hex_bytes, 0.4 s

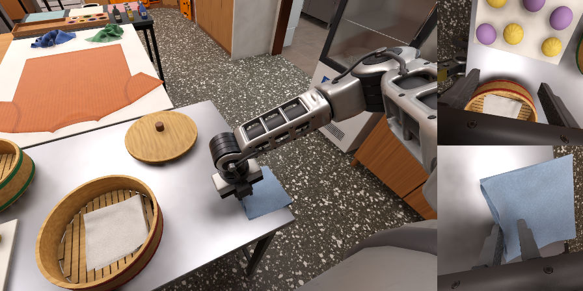R 70 516 287, 26 96 10, 90 -28 34, 22. L -462 320 71, 0 100 0, -43 1 90, 85. Base. Head -24 48. Camera 1323, 0 74 67, 100 0 0

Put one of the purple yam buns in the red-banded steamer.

8017E46E9823801801CC38008008008008008003AC800800800800800
